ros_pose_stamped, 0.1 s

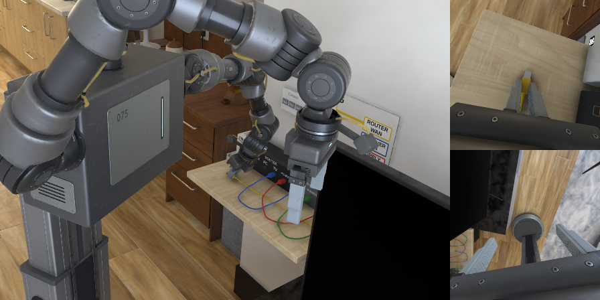R 522 -76 1331, 0 0 -100, 0 -100 0, 110. L 18 751 817, -46 19 -87, 37 93 0, 14. Base. Camera 700 -788 1781, -38 81 -46, 89 45 6
right_pose: {position: {x: 0.5216, y: -0.0759, z: 1.3312}, orientation: {x: 1.000, y: 0.000, z: 0.000, w: 0.000}}
right_gripper: {position: 0.1100}
left_pose: {position: {x: 0.0177, y: 0.7509, z: 0.8168}, orientation: {x: -0.183, y: -0.949, z: -0.049, w: 0.253}}
left_gripper: {position: 0.0138}
base: {forward: 0.0000, left: 0.0000, turn_left: 0.000}

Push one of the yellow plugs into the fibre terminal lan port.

right_pose: {position: {x: 0.5214, y: -0.0761, z: 1.3315}, orientation: {x: 1.000, y: 0.000, z: 0.001, w: 0.000}}
left_pose: {position: {x: 0.0004, y: 0.7605, z: 0.8245}, orientation: {x: -0.199, y: -0.946, z: -0.053, w: 0.252}}
left_gripper: {position: 0.0000}
